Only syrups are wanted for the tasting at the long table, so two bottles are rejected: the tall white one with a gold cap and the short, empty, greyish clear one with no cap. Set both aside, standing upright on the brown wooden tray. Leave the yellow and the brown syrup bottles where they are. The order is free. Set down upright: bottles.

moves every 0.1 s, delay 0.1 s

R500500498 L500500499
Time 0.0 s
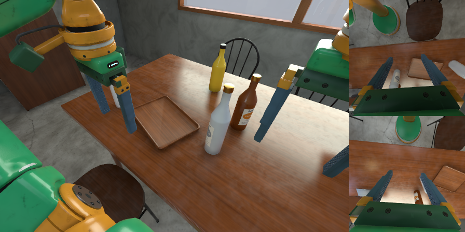C543 R541550286500600500422500563080e551516242 L469561314499600500422500563080e430521288

L499500503502498499500
L496501510505496496500e494503494
L493502520510493493500e490504489
L491501531515490491500e486509489
L488501539518487490500e484517492
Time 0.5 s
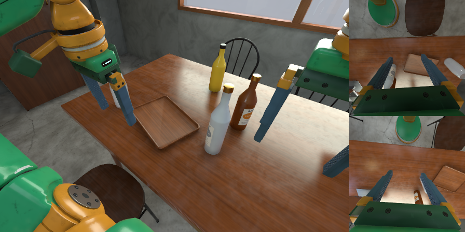C543 R541550286500600500422500563080e551516243 L467562321507599510417500556080e427523285

L485500543521486489500e483523494
L484499545522486490500e484524493
L484499546523485492500e487520492
L484498545524485493500
L484496544525485494500
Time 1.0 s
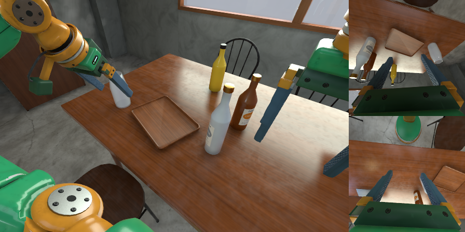C543 R541550286500600500422500563080e551516242 L459563346518585550406500533080e419534282

L483495544525485495500
L482495544525485496500
L481496544525485498500
L481495543525485499500
L481495543526486500500
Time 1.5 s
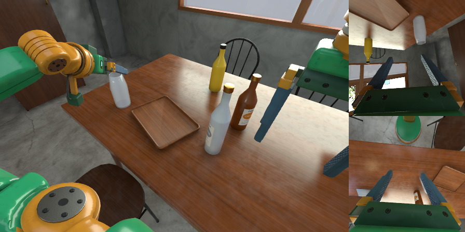C543 R541550286500600500422500563080e552516243 L449561371504553585400499505080e416539279

L479495542526486501500
L480494539524487502500
L482494535522488503500
L487495526518490503500
L492495516513493502500
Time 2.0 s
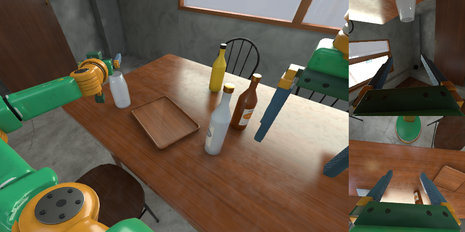C543 R541550286500600500422500563080e552516242 L438559393481514597402500481080e420548291

L496496508508496501500
hold
hold
hold
hold
hold
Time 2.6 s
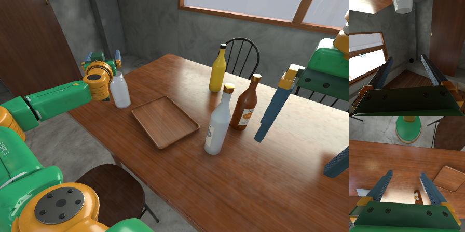C543 R541550286500600500422500563080e552516242 L436558397476504597403501476080e422551296

hold
L500499497
hold
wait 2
R500501498
R500504498e499505501 L500503499e501505501
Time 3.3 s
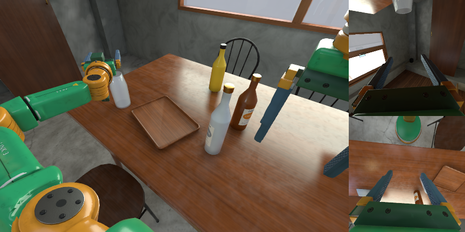C543 R541550286500600500422500563080e551516242 L436558397476504597403500476080e422551296

R500510498e499511501 L500509498e501512501
R501517498e499517501 L500515498e500517501
R501522498e501520500 L500521499e501520501
R500525498e503521499 L500524499e501521501
R500523498e501521500 L500522498e501520501
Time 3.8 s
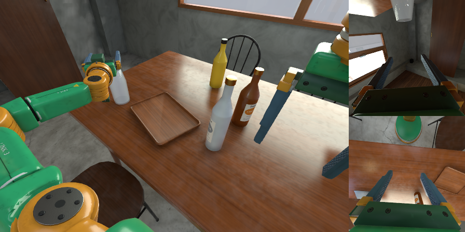C543 R541551286500600500422500563080e552515242 L436559397476504597403500476080e422550296

R500521498e500521501 L500521498e501521501
R500519498e499520501 L500518498e501520501
R500519498e499520501 L500518498e501519501
R500518498e498520501 L500517498e501519501
R500519498e498520501 L500517499e501520501
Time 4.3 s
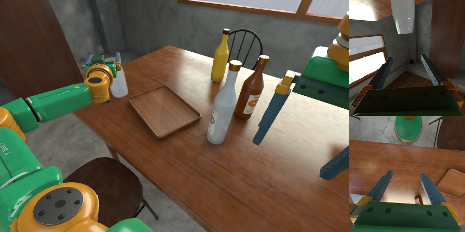C543 R541552286500600500422500563080e553515242 L436560397476504597403500476080e422550296

R500520498e499520501 L500519499e501520501
R500520498e499520501 L500519498e501520501
R500519498e498520501 L501518498e501520501
R500518498e498520501 L500518499e501520501
R500518498e498520501 L500518499e501519501
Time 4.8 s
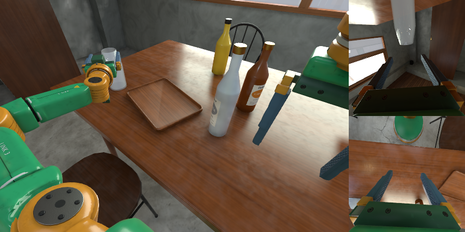C543 R541552286500600500422500563080e553515242 L436560397476504597403500476080e422550296

R500516498e496520502 L500515498e500519501
R500510498e493517503 L500509498e500516500
R500504498e495508502
hold
hold
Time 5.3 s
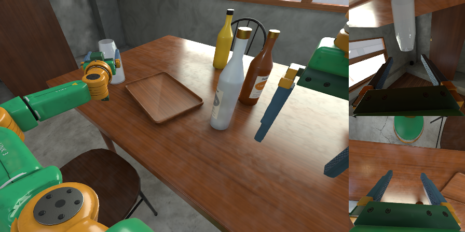C543 R541550286500600500422500563080e551516242 L436558397476504597403500476080e422551296

hold
L499501506500500501500
L497501513
L496500521
L495499527
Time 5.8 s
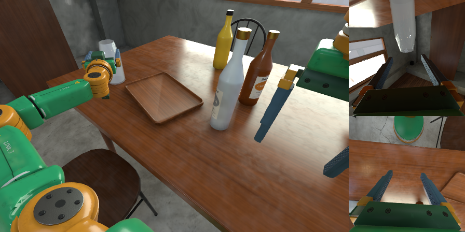C543 R541550286500600500422500563080e552516242 L435558401476504597403500476080e423552298

L493499530501501500500
L492500530
L493499526
L495499521
L496499517
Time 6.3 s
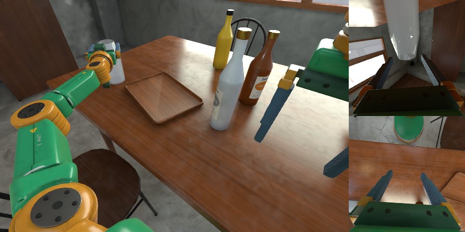C543 R541550286500600500422500563080e552516242 L431559418477504597403500477080e434557308

L496499516
L497499513
L499499508
hold
hold
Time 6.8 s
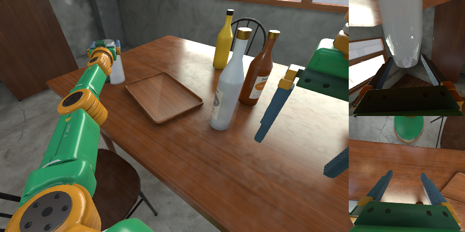C543 R541550286500600500422500563080e552516242 L429559426477503597403500477080e451556316

hold
hold
hold
L501498497500500500460
L501498497500500500460
L500499497500500500460
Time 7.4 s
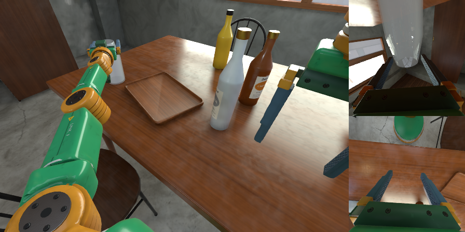C543 R541550286500600500422500563080e552516242 L429559426477503597403500477074e453556317

L500499497500500500490
L500498497500500500490
L501494497500500500490
L501488496
L501481494
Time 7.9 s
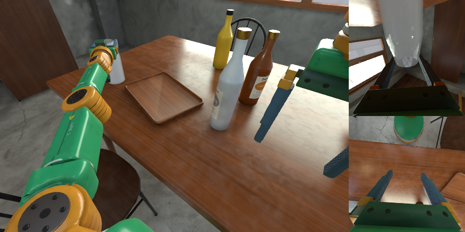C543 R541550286500600500422500563080e552516242 L429558426477504597403500477063e453555316

L502477493
L502480493
L501486494
L501492496
hold
